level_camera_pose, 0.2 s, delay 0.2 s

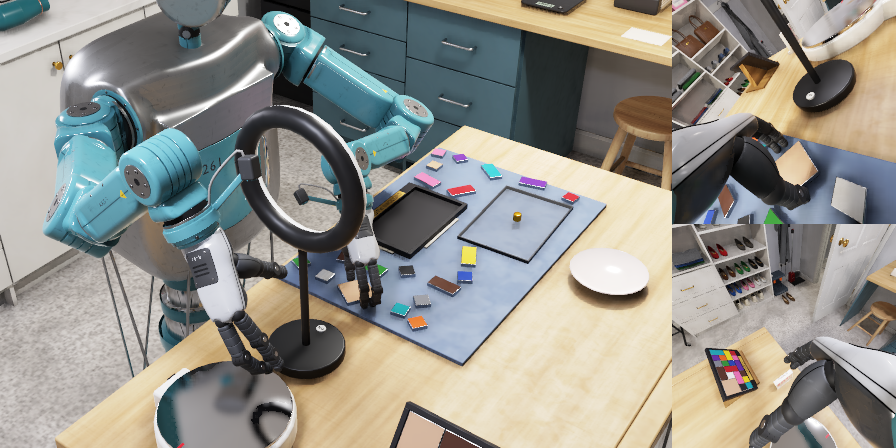R -79 681 799, 56 75 34, -5 44 -90, 96, tips 15 -12 123, 21 106 124, 4 106 125. L 30 985 1232, 0 100 0, -34 0 94, 64, tips 15 -7 125, 21 -86 125, 4 -87 125. Base. Camera 1010, -1 57 82, 100 1 0
R480670450556575534495544410096t500500500i500500500m500500500 L508746558500600500466500594064t500500500i500500500m500500500 B500500500

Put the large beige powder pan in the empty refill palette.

L508747558500600500466500594050t500495500i500510500m500508500
